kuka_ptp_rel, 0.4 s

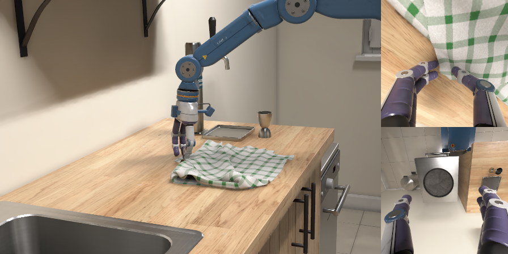R joints 165 1 84 -1 -79 -90, 532 -234 1334, 0 0 -100, 0 100 0, 126, tips 0 -75 146, 12 74 147, -12 74 147. L joints 101 20 44 -6 -48 -61, 685 432 928, 10 6 -99, -71 71 -3, 25, tips 0 22 146, 12 -20 147, -12 -20 147. Torso joints 838. Camera 76 1709 1340, 40 -88 -23, -91 -41 -4

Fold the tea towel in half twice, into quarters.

R: PTP_REL {A1 -0.06, A2 0.07, A3 -0.06, A4 -0.05, A5 -0.01, A6 -0.01}
L: PTP_REL {A1 -0.21, A2 -0.21, A3 -0.35, A4 0.10, A5 -0.15, A6 0.13}
L: GRIP(9.4)
L: SET_thumb({thumb_x 0.0, thumb_y -4.9, thumb_z -0.1})
L: SET_index({index_x 0.0, index_y 4.1, index_z 0.1})
L: SET_middle({middle_x 0.0, middle_y 4.2, middle_z 0.1})
